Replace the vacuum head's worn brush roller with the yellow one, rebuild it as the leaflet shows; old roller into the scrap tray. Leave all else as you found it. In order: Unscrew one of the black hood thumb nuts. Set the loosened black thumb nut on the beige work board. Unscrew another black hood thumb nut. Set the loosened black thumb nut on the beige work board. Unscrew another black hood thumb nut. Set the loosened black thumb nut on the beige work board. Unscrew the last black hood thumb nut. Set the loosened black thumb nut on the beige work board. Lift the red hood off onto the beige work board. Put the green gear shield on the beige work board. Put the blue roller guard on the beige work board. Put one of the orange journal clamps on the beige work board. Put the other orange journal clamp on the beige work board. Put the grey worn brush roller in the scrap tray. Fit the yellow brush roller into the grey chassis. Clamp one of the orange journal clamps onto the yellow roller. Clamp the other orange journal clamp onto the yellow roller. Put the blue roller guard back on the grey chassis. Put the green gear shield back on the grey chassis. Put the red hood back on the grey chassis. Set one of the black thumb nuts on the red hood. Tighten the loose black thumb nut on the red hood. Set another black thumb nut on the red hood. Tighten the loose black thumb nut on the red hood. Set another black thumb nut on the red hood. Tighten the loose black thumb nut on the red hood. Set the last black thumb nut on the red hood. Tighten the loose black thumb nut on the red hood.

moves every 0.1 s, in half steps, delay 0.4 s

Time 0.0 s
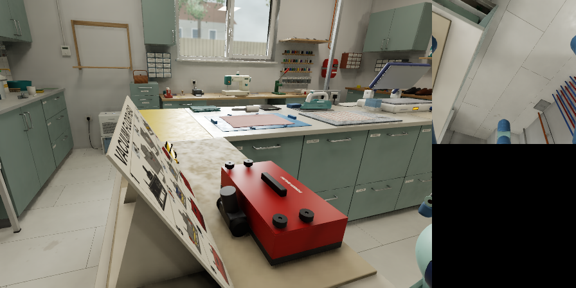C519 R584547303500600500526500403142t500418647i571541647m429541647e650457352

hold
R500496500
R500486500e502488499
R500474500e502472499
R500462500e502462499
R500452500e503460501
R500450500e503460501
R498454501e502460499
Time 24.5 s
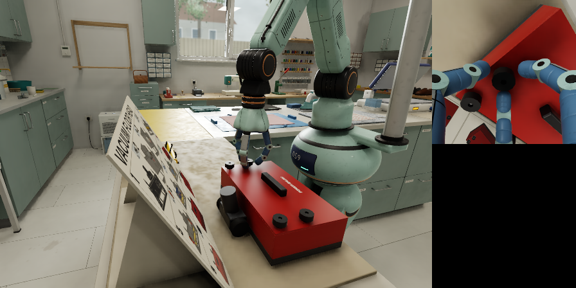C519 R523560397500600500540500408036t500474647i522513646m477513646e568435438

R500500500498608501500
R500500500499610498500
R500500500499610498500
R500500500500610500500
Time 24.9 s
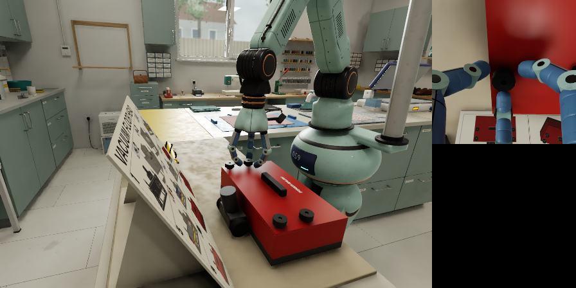C519 R523560397500600500460500409036t500474647i522513646m477513646e568435438

R500500500500610500500
R500500500500610500500
R500500500500610500500
R500500500500610500500
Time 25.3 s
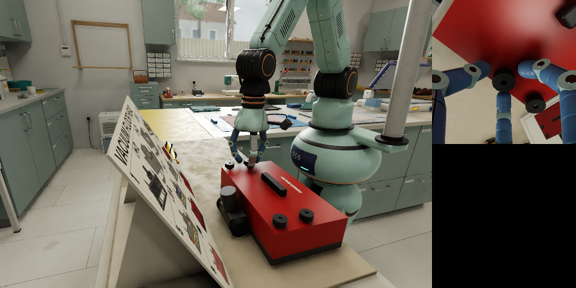C519 R523560397500600500403500477036t500474647i522513646m477513646e568435438

R500500500500608500500
R500500500500608500500
R500500500501608502500
R500500500501610502500
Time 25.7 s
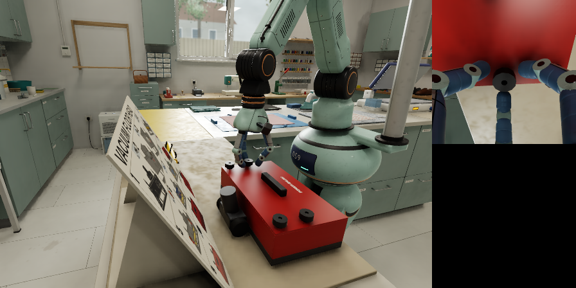C519 R523560397500600500412500547036t500474647i522513646m477513646e568435438

R500500500500608500500
R500500500498610501500
R500500500500604500500
R500500500500562500500
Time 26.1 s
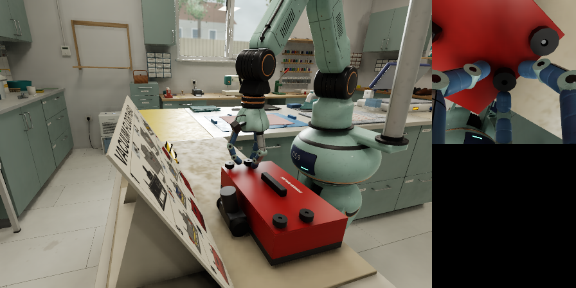C519 R523560397500600500483500599036t500474647i522513646m477513646e568435438

R500500500500522500500
hold
hold
Rt500506500i496498500m504498500
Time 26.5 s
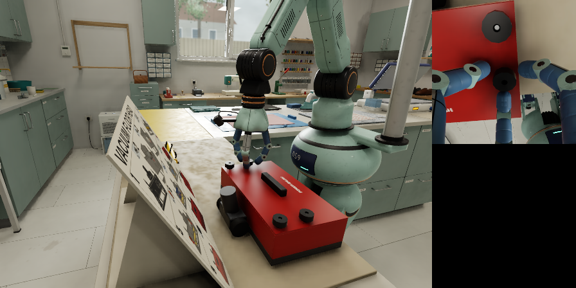C519 R523559397500600500547500588036t500474647i522513646m477513646e568435438

hold
R500500500500498500500t500506500i496498500m504498500
Rt500506500i496498500m504498500
R502500499500496500500t500506500i496498500m504498500
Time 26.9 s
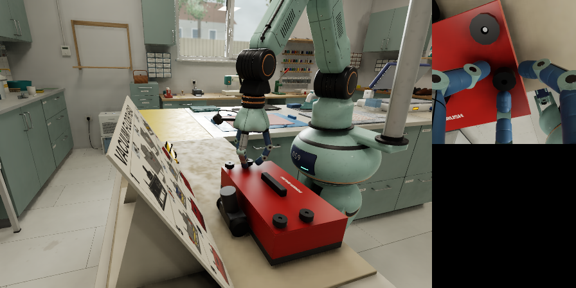C519 R523559397500600500550500586031t500477647i521512646m479512647e568435438

R502500499500488500500t500500499i496497500m504498500
R500500500500452500500i500499500m504497500
R501500502500414500500t500506498i496497498m503498498
R500500500500396500500t500512496i491494495m509496495
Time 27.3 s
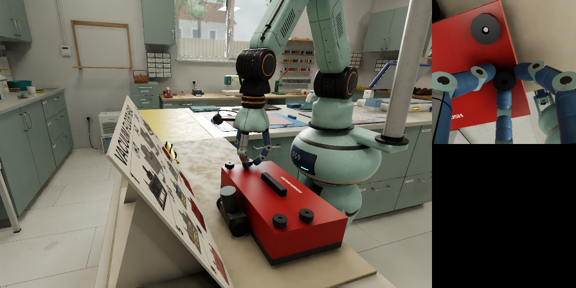C519 R523559397500600500549500587023t500482648i518511647m483510647e568435438

R500500500500392500500t500516494i485490492m515494492
R500500500500390500500t500515493i484489491m517493491
R498498501500392500500
R498498501500390500500i485488491
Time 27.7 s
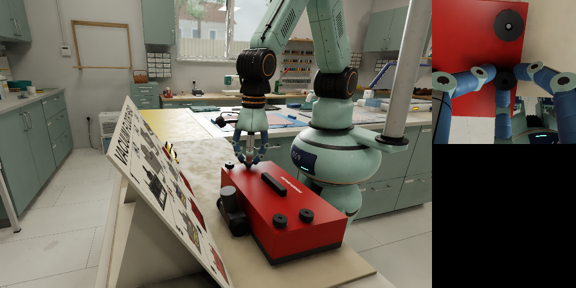C519 R523559397500600500497500600020t500483647i516511647m484508646e568435438

R498498501500390500500m517494491
R498498501500390500500
R497500499500390500500
R497500499500392500500
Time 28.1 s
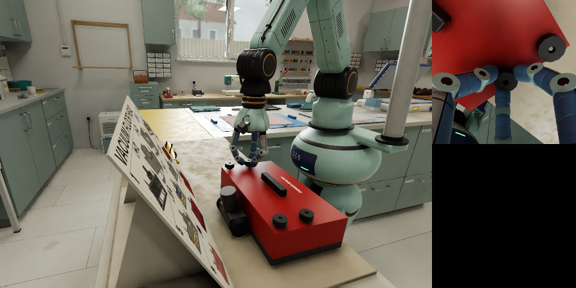C519 R523559397500600500419500558019t500485647i516511646m484507646e568435438

R497498499500390500500
R497498499500390500500t500513494i485487491m518495491
R497500499498390501500
R498500496498390501500
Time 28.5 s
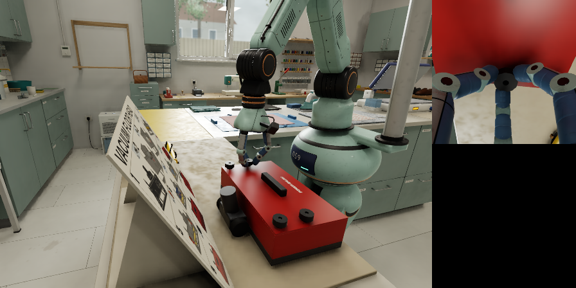C519 R523559398500600500402500481019t500485647i516511646m484507646e568435438

R500498496500392500500
R500500496501390502500
R500500496500392500500
R501498497500392500500
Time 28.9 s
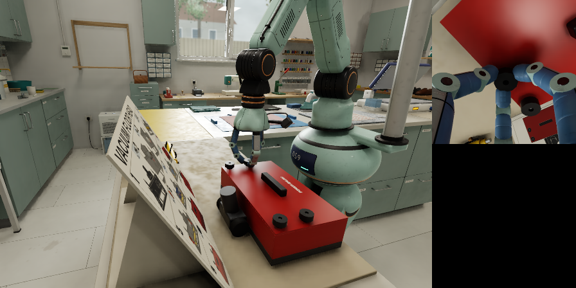C519 R523559398500600500448500415019t500484647i516510646m484508646e568435438

R503500497500390500500m518496491
R503500497500390500500
R504500498500390500500
R504500498500390500500
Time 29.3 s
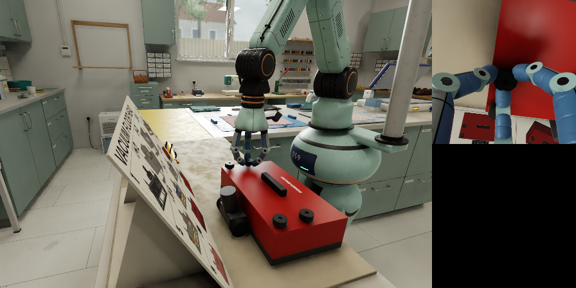C519 R522559398500600500516500401019t500484647i516510646m485508646e568435438

R504500500500390500500
R504500500500390500500
R504500500500390500500
R505500502500390500500
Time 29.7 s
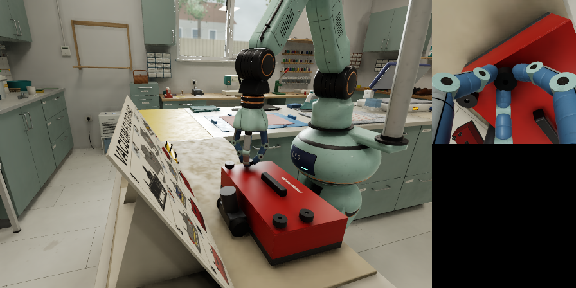C519 R522559397500600500588500453019t500484647i516510646m485508646e568435438

R503500503500398500500
R503500503502434499500
hold
hold
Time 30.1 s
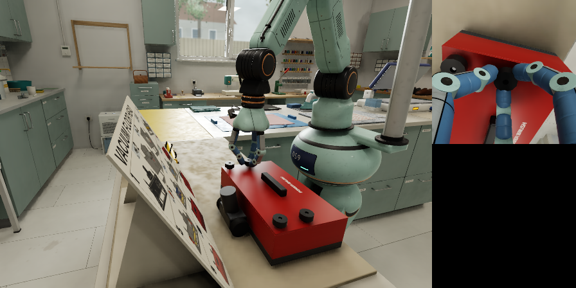C519 R522559397499600500595501532019t500484647i516510646m485508646e568435438

hold
Rt500507497i492494496m509498496
Rt500501500i499500500m501500500
R502500504499504498500t500498500i502501500m498501500
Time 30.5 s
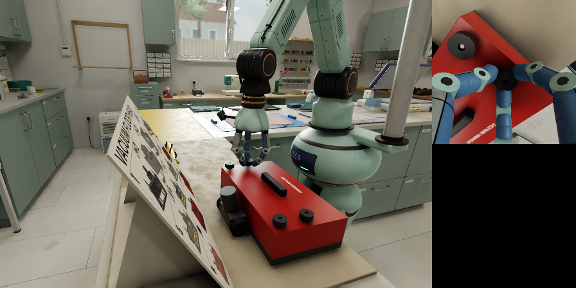C519 R522559397499600500587500549020t500483647i517510647m484508646e568435438

R502500504499514498500t500496500i504502500m497502500
R501502502500550500500t500491499i507504500m493505500
R500500500500588500500t500491499i505503500m493505500
R500500500500606500500t500494499i502501500m496503500
R500500500500608500500t500499500m499501500
R500500500500608500500
R500500500500608500500
